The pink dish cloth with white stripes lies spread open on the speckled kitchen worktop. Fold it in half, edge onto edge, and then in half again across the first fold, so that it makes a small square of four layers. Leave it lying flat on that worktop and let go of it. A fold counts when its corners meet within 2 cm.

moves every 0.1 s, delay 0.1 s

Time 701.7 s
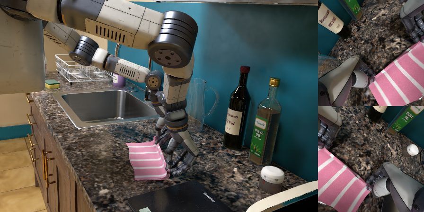C518 R517606442466594493588535531000t515537623i520550625m504547624r487551623l472552610e507508384 L507606487466594493407465492000t516458624i525448626m503450626r487450622l472448610e436533502

R502499501503500486500t500476502i501526500m500528501r500519500l501524499 L502499501503500486500t499520501m501484500r500483500l501483499
R504499501503500486500t499479502i501521500r501509499 L504499501503500486500t500521501i498484499m501487500r501489499l502493499
R508500501503500487500t500492500i500507499m500508499r501506499l502507499 L507500501503500487500t500508500i499493499m500495500l501498499
R511501502503500488500 L510501502503500488500i499497500
R512502503502500492500 L512502503502500492500t500499500
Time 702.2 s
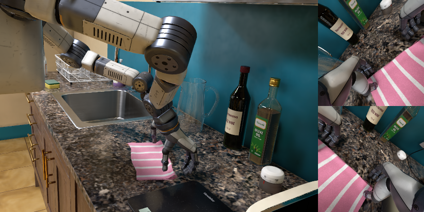C518 R520606443490599497594510532047t515516625i521578625m504578626r488575622l472579609e506512383 L510606488490599498401490491033t515478624i521429625m504430625r487430621l472429609e428537506

R512503504 L512504503i500501500
R510503503 L510503502
R507501502 L507501502
R503495501 L504495501e504495502
R502489501501499500500 L502489501
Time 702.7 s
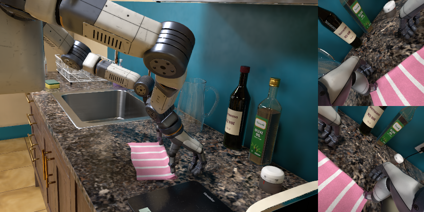C518 R525607444495600498594506533047t515516624i521577625m504578626r488577622l473580609e506512384 L516607489495600499401495491032t515477624i521430625m504430625r487430621l472428609e432536504

R501488501501495500500 L500487501
R499488501500490500500 L497488501500501500500
R497487503500485499500 L494485503500502499500
R495487504501483500500 L490482507500502499500
R492488506501482500500 L485481509500502499500
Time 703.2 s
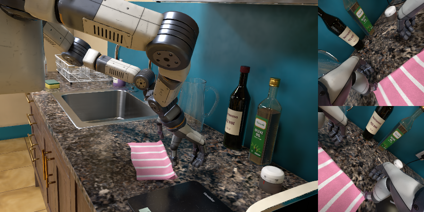C518 R525600445496600498587504548047t515516624i521577625m504578626r488578622l473580609e507507380 L514600490496600499400496493032t515477624i521430625m504430625r487430621l472428609e428534509

R490489507501482500500e500496491 L482481510500503500500
R488491508500482500500e499500491 L478482511500503500500
R487492509500482500500e499501493 L475481513500502500500
R486493511501482499500e500499497 L473481514500502500500
R484494511501482500500e500499499 L471481516500502500500
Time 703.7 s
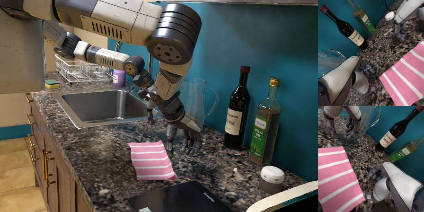C518 R519595450497600498566504575047t515516624i521577625m504578626r488578622l473580609e507505376 L503589497497600500400497497032t515477624i521430625m504430625r487430621l472428609e416529520

R484495511501482500500e500500501 L470482516500502500500
R484496512501482500500e500501502 L469483516500503500500
R483498512501482500500 L469484516500503500500
R483499512500482500500 L468483517500502500500
R484501511500482500500e502496513 L470484516499502500500
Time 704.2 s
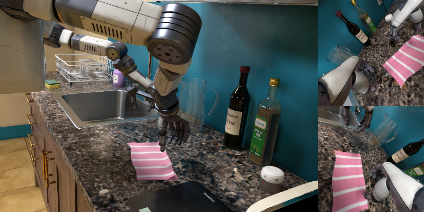C518 R510593456498600499537502593047t515516624i521577625m504578626r488578622l473580609e507504379 L487580506498600500400498502032t515477624i521430625m504430625r487430621l472428609e398520529

R484502511501482500500 L471486515499502499500
R485503510501482500500 L472487515500502500500
R486503510501483499500 L475489513500503500500
R487505509501482500500 L478490512500503500500
R490506507500482500500 L481492510500502500500
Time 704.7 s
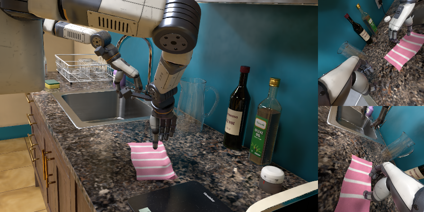C518 R502594462499600499505501600047t515516624i521577625m504578626r488578622l473580609e508500390 L472572514499600500400499506032t515477624i521430625m504430625r487430621l472428609e383510532

R494506506500484500500 L486494508500502500500
R495506504501487499500 L490496505
R497506502501491500500 L493498503500501500500
R498507501500495500500e498503509 L496498502e497498499
R499505501500498500500e499505502 Le499495501
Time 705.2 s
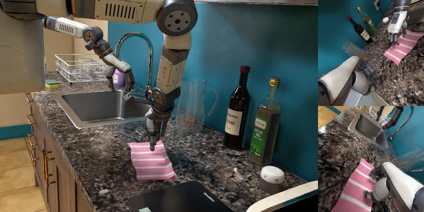C518 R500597465500600500480500598047t515516624i521577625m504578626r488578622l473580609e507495403 L466570518500600500400500509032t515477624i521430625m504430625r487430621l472428609e378506531

Re500502499
R501500500500500500500
hold
hold
hold
